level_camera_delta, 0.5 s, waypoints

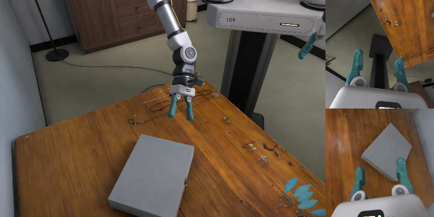R 40 510 509, -10 64 -76, -72 -58 -39, 72. L 402 324 531, 0 100 0, -96 0 30, 72. Camera 1357, -2 68 73, 100 3 0

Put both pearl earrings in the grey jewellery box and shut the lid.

done
